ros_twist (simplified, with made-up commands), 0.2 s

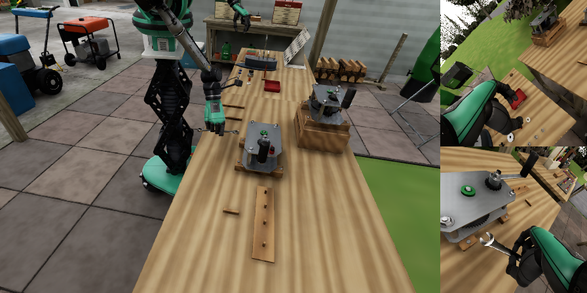R 248 -501 934, 6 17 -98, 12 -98 -16, 2, tips 18 34 107, 19 56 107, 6 45 63, -10 43 56, -22 42 51. L 381 252 1173, 0 0 -100, -91 42 0, 36, tips 15 -22 124, 24 -72 125, 7 -73 125, -10 -40 66, -21 -39 60. Base. Camera 206 -1237 1447, 5 78 -62, 100 -2 5

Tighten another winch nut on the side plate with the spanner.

right_twist: {linear: {x: 0.023, y: 0.016, z: 0.068}, angular: {x: 0.19, y: -0.05, z: 0.04}}
right_gripper: {position: 0.000}
right_thumb: {thumb_x: 0.000, thumb_y: 0.000, thumb_z: 0.000}
right_index: {index_x: 0.000, index_y: 0.000, index_z: 0.000}
right_middle: {middle_x: 0.000, middle_y: 0.000, middle_z: 0.000}
right_ring: {ring_x: 0.000, ring_y: 0.000, ring_z: 0.000}
right_little: {little_x: 0.000, little_y: 0.000, little_z: 0.000}
left_twist: {linear: {x: 0.000, y: 0.000, z: 0.000}, angular: {x: 0.00, y: 0.00, z: 0.00}}
left_gripper: {position: 0.035}
left_thumb: {thumb_x: 0.000, thumb_y: 0.000, thumb_z: 0.000}
left_index: {index_x: 0.000, index_y: 0.000, index_z: 0.000}
left_middle: {middle_x: 0.000, middle_y: 0.000, middle_z: 0.000}
left_ring: {ring_x: 0.000, ring_y: 0.000, ring_z: 0.000}
left_little: {little_x: 0.000, little_y: 0.000, little_z: 0.000}
cmd_vel: {linear: {x: 0.000, y: 0.000}, angular: {z: 0.00}}
